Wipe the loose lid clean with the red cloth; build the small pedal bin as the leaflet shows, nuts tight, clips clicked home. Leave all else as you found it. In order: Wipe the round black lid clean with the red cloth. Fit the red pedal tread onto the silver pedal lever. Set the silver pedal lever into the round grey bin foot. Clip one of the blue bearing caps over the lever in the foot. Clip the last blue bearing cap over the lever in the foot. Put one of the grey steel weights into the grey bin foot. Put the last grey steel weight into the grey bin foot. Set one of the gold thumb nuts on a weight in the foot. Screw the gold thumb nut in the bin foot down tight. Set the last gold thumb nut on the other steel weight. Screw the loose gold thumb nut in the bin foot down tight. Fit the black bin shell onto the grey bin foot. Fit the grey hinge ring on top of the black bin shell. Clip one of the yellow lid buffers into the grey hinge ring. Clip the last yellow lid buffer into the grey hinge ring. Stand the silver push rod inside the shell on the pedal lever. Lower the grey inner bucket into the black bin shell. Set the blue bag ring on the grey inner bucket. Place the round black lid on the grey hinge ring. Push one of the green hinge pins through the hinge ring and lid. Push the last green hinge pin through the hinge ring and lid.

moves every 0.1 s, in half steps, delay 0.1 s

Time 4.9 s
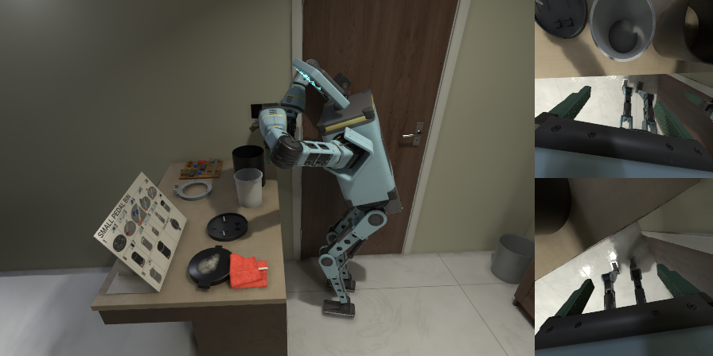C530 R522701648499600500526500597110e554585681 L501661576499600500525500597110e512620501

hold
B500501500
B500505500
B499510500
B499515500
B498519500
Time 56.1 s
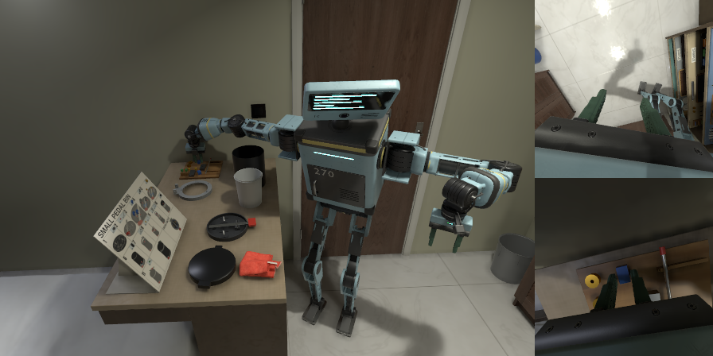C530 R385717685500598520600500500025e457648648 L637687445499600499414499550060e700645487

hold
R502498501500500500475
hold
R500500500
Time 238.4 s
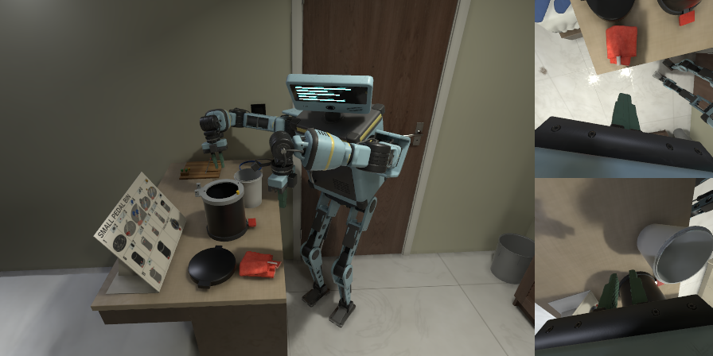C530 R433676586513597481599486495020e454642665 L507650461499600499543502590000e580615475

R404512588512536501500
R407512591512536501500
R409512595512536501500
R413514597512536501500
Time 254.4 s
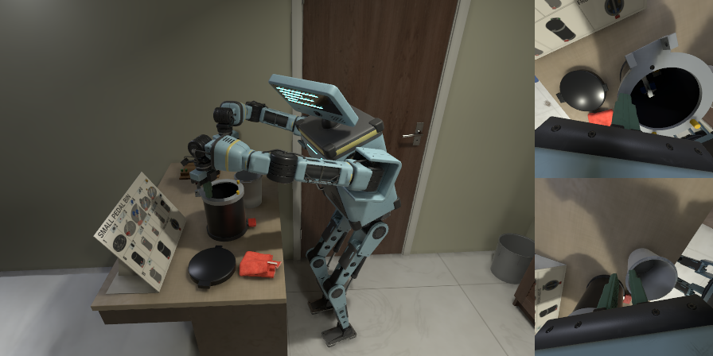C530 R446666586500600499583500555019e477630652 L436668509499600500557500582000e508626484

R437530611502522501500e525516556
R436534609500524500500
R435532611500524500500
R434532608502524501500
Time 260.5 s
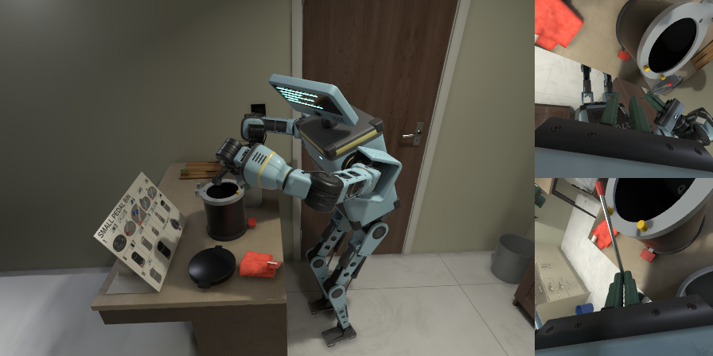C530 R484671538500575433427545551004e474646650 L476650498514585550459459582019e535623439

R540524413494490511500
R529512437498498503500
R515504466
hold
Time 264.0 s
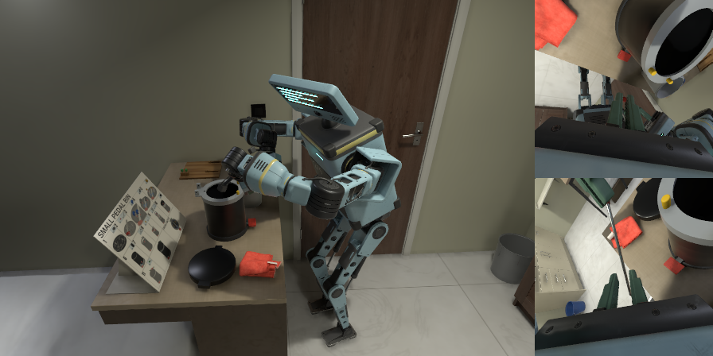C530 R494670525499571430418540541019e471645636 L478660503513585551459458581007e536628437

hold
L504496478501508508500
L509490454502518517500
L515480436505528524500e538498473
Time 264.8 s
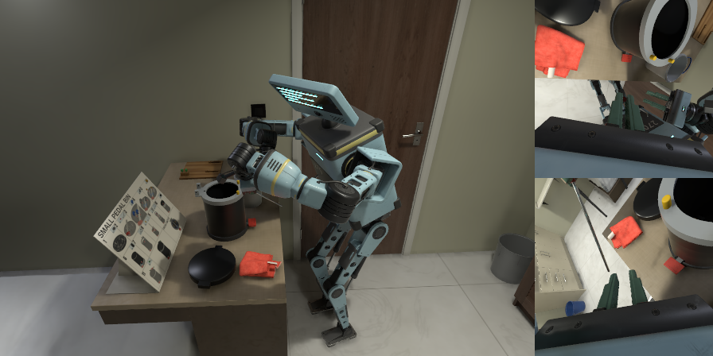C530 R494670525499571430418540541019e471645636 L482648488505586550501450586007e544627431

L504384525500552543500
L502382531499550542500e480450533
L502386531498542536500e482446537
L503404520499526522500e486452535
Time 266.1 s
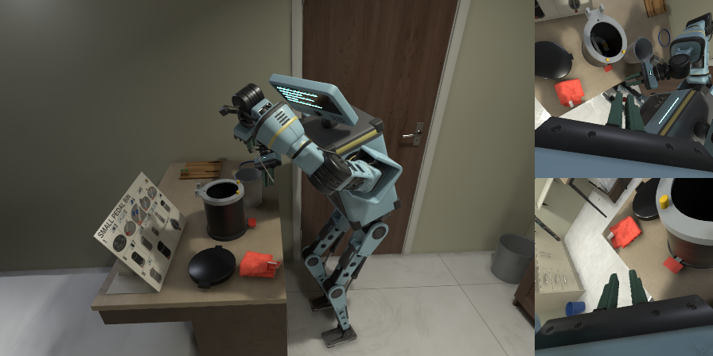C530 R494670526498571430419540542019e471645636 L483610496496587549558462572007e539610442

B501520452
B501524442
B501527434
B501529429
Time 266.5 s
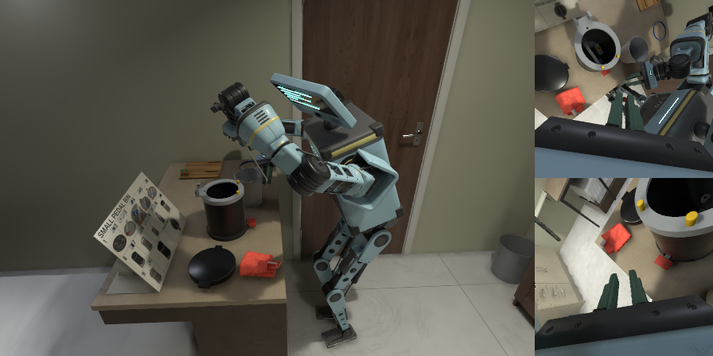C530 R491670531488571431426540554019e484645643 L475610503503587549568462563007e525610441

B502529427
B502528429
B502527433
B501524441
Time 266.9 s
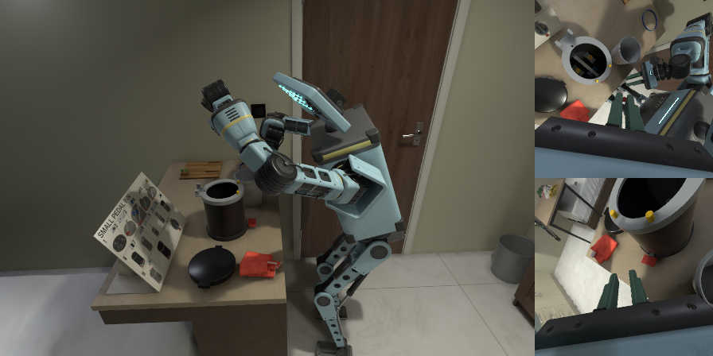C530 R488670540471571436441540571019e511645651 L466610517515587547581462544007e496610445

B500519451
B500514464
B500509478
hold
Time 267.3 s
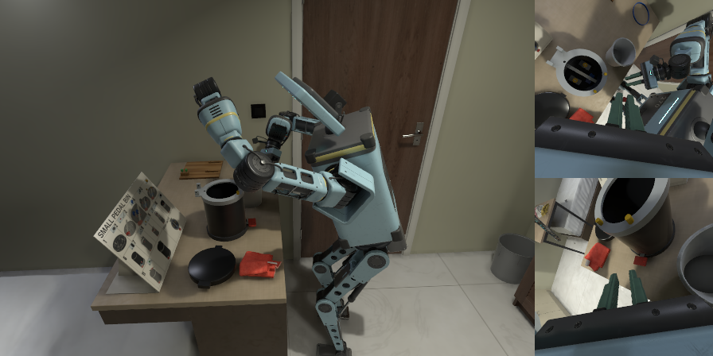C530 R487670544464571440449540577019e521645652 L463610523520587545586462535007e486610449

hold
hold
hold
hold
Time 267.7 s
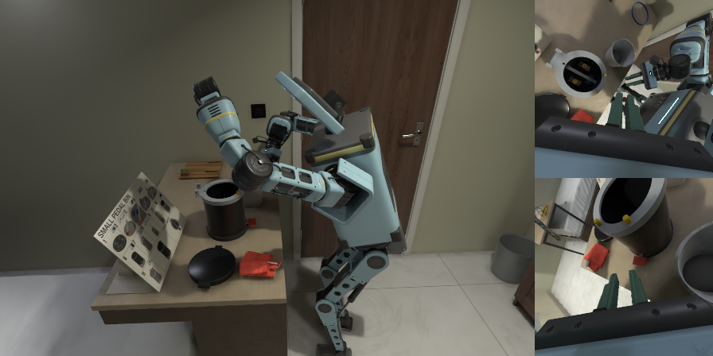C530 R487670545464571440450540577019e523645652 L463610524520587545586462535007e485610449

L494500498502502501500
L467498500504514511500
L436496505507526520500
L410500507512542531500
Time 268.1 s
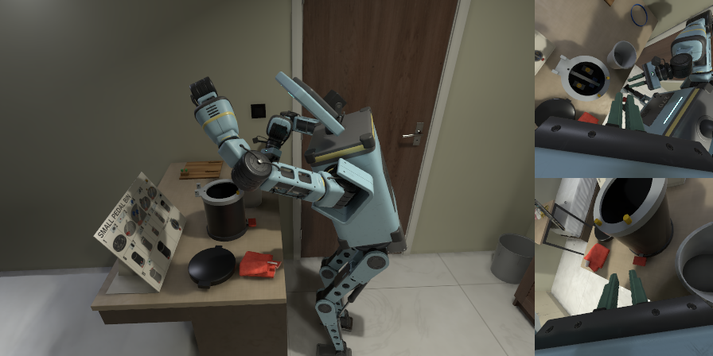C530 R487670544464571440450540577019e523645652 L458609524519587545590466527007e484610451

L398506506514552541500
L406526502513552542500e488506539
L426544502511546538500
L456552499506530525500
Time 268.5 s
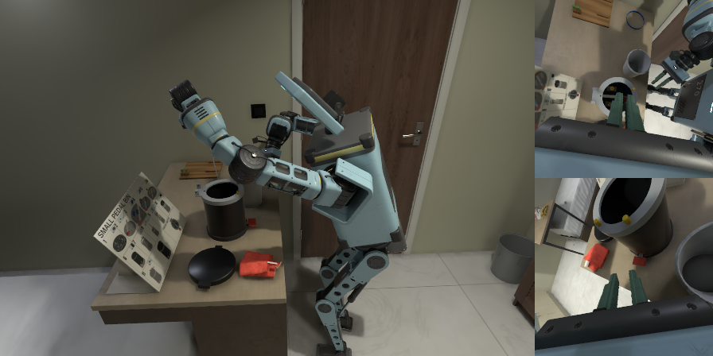C530 R487670545464571440450540577019e523645652 L438613525511587548599493490007e481611462

L483548500503514512500
L496530499
hold
hold
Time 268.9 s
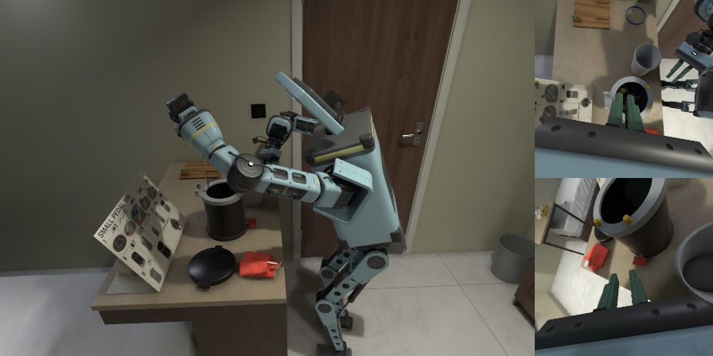C530 R487670544464571440450540577019e523645652 L434621525509587549598502480007e478617459

hold
L483502500
L468506499
L476512499
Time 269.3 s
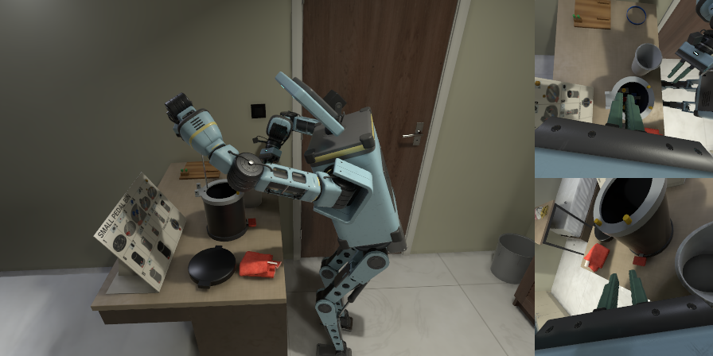C530 R487670544464571440450540577019e523645652 L431621525509587549598501480007e478617461

L490514500
L498508499
hold
hold
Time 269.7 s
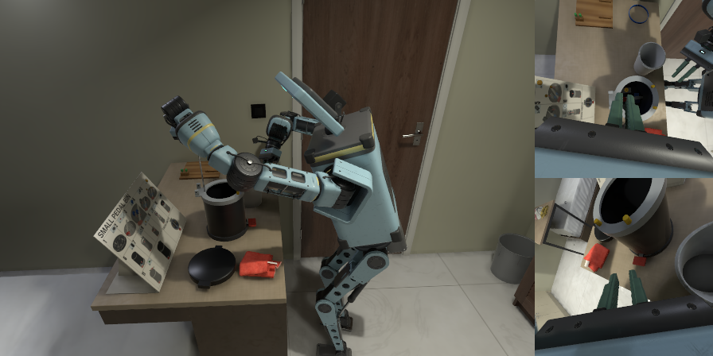C530 R487670544464571440450540577019e523645652 L429623525509587549598502480007e478617462

hold
L499504502
L497506500
L498512499
L500516500
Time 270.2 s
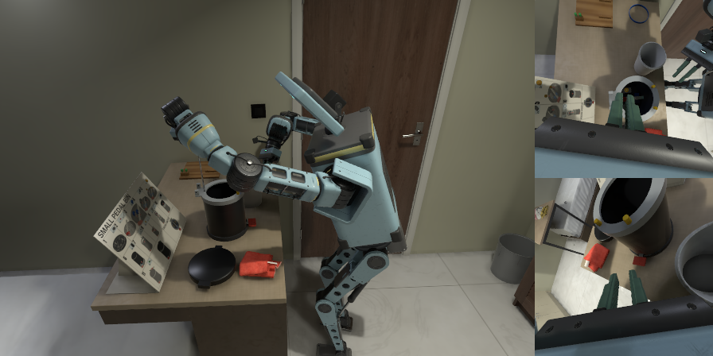C530 R487670544464571440450540577019e523645652 L429625525509587549598501480007e477618462

hold
L500502500
hold
hold
L500520500
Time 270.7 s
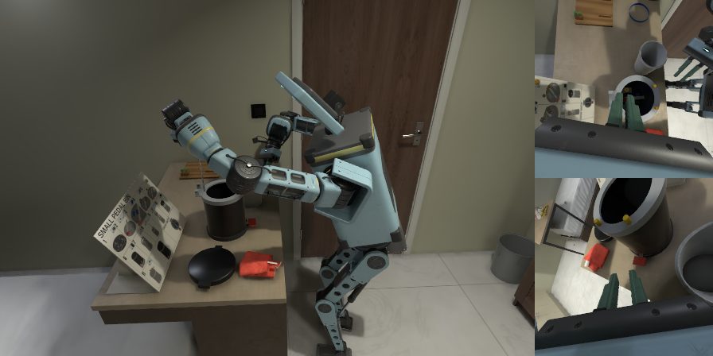C530 R487670544464571440450540577019e523645652 L429626525509587549598501480007e477619461

L500540500
L498548499e498524476
L498544499
L501544498
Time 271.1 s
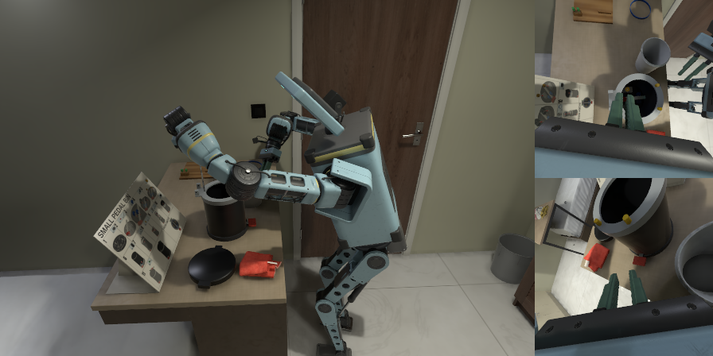C530 R487670544464571440450540577019e523645652 L429633525509587549598501480007e477623458

L501552498
L500544500
L500544500
L500546500
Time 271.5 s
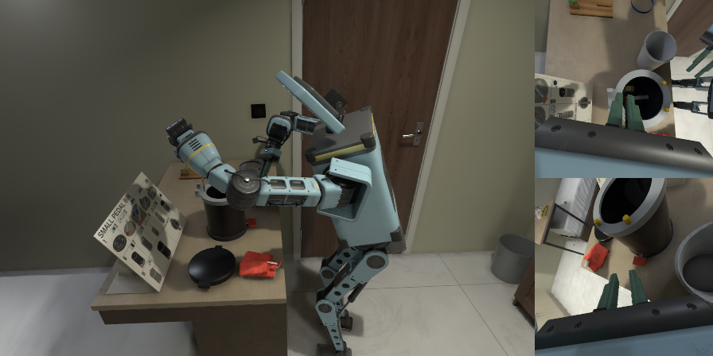C530 R487670544464571440450540577019e523645652 L429643525509587549598501480007e476629453

L500546497501500498500
L500546500e504520481
L500544500
L501534498
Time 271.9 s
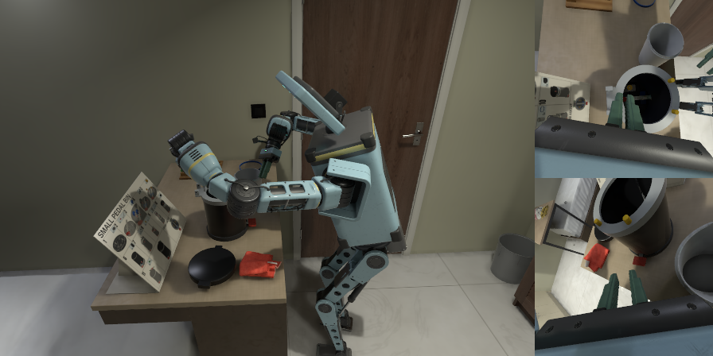C530 R487670544464571440450540577019e523645652 L429653525510586549598501480007e476635450

L501524498
L500514500
L500504500
hold
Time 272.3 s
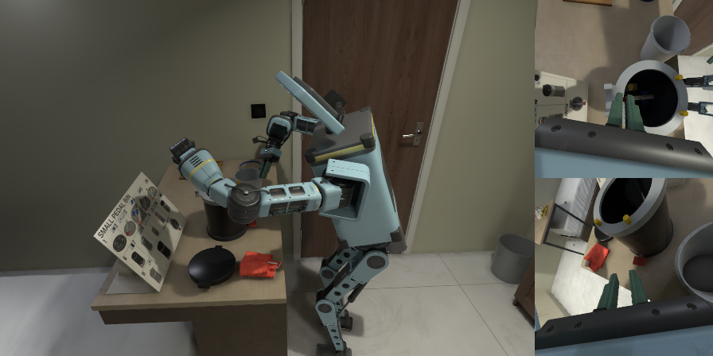C530 R487670544464571440450540577019e523645652 L429659525510586549598501480007e476637448

hold
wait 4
L500514500
L500530500
L500538500
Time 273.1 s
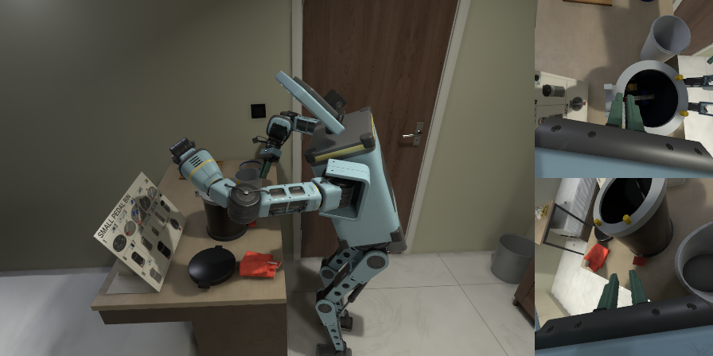C530 R487670544464571440450540577019e523645652 L429660525510586549598501480007e476638448

L500536500
L502526501
L502518501
L500508500
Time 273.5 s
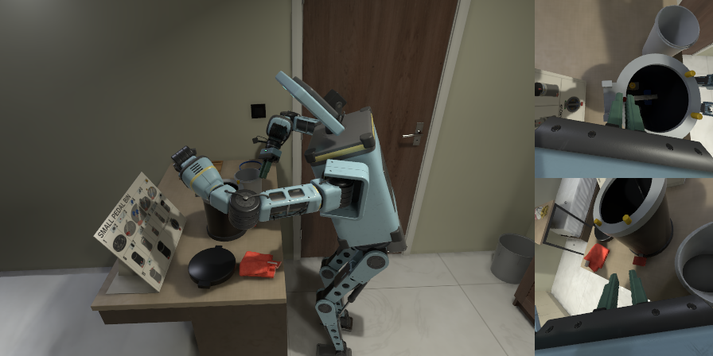C530 R487670544464571440450540577019e523645652 L429667525510586549598501480007e477642447

L501504498500500500500
hold
hold
R503470522 L500500500500500500540
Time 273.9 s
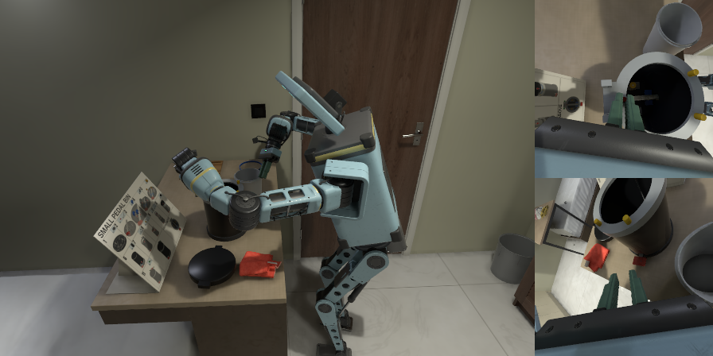C530 R487670544464571440450540577019e523645652 L429669525509586550598501480007e477643446

R508438546 L500500500500500500540
R512412564 L502498501500500500540
R515400574 L502496501500500500540
R514392575 L500476500499500502534
